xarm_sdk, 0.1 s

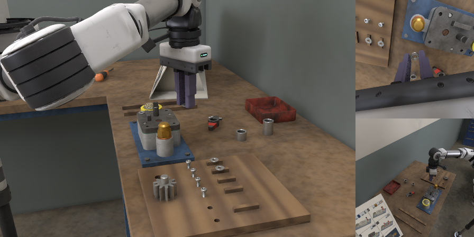R 592 -75 127, 0 0 -100, -46 89 0, 17. Base. Camera 400 -822 383, 21 91 -36, 97 -24 -3
arm.set_servo_cartesian([591.8, -74.8, 126.8, 179.8, 0.0, -152.4])
arm.set_gripper_position(132)
base.move(0.0, 0.0, 0.0)

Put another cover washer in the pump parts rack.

arm.set_servo_cartesian([598.9, -122.7, 122.5, 179.9, 0.0, -158.8])
arm.set_gripper_position(98)
base.move(0.1, 0.0, 0.0)
